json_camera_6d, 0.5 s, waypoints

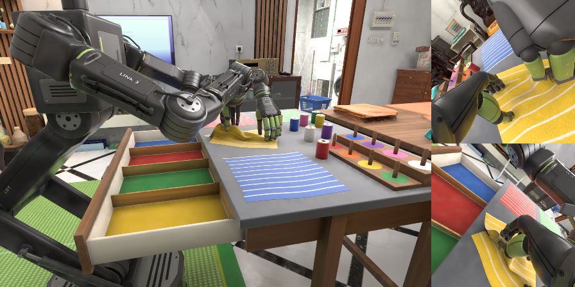R 40 -57 905, 2 94 34, -19 -33 92, 0, tips 16 43 122, 21 57 125, 4 56 125, -13 52 122, -27 53 109. L 182 -33 926, 3 95 33, -20 -31 93, 62, tips 15 -10 125, 21 -87 126, 4 -86 125, -12 -86 122, -28 -88 110. Base. Camera 1041, -2 -94 -33
{"right": {"position": [0.040, -0.057, 0.905], "rotation": [-0.982, 0.083, -0.172, -0.190, -0.333, 0.923], "gripper": 0.000, "thumb": [0.016, 0.043, 0.122], "index": [0.021, 0.057, 0.125], "middle": [0.004, 0.056, 0.125], "ring": [-0.013, 0.052, 0.122], "little": [-0.027, 0.053, 0.109]}, "left": {"position": [0.182, -0.033, 0.926], "rotation": [-0.980, 0.088, -0.179, -0.198, -0.314, 0.929], "gripper": 0.062, "thumb": [0.015, -0.010, 0.125], "index": [0.021, -0.087, 0.126], "middle": [0.004, -0.086, 0.125], "ring": [-0.012, -0.086, 0.122], "little": [-0.028, -0.088, 0.110]}, "base": [0.000, 0.000, 0.000]}

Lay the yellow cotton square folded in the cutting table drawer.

{"right": {"position": [0.040, -0.057, 0.905], "rotation": [-0.982, 0.083, -0.172, -0.190, -0.333, 0.923], "gripper": 0.000, "thumb": [0.017, 0.058, 0.116], "index": [0.020, 0.046, 0.121], "middle": [0.004, 0.052, 0.123], "ring": [-0.013, 0.051, 0.121], "little": [-0.027, 0.053, 0.109]}, "left": {"position": [0.181, -0.029, 0.928], "rotation": [-0.980, 0.087, -0.179, -0.198, -0.314, 0.929], "gripper": 0.047, "thumb": [0.015, -0.019, 0.124], "index": [0.021, -0.082, 0.126], "middle": [0.004, -0.080, 0.125], "ring": [-0.012, -0.079, 0.122], "little": [-0.027, -0.081, 0.109]}, "base": [0.000, 0.000, 0.000]}
